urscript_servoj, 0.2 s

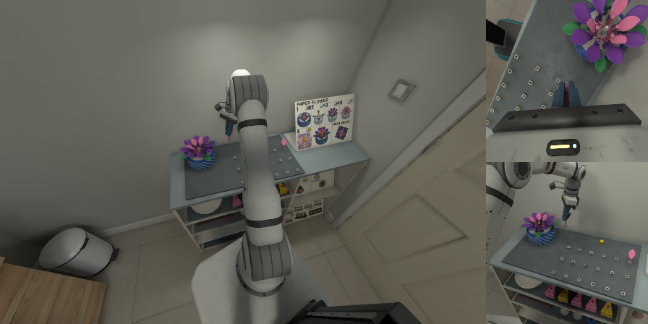R joints 22 43 73 13 76 45, 641 -186 188, -10 27 -96, 95 32 -1, 7. Torso joints 513. Camera -8 109 724, 58 -35 -73, -51 -86 0
servoj([0.3871, 0.7542, 1.2659, 0.2205, 1.3264, 0.7886])
rq_move(239)
set_torso([0.513])

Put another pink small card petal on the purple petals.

servoj([0.2937, 0.7269, 1.3169, 0.2821, 1.2200, 1.0872])
rq_move(255)
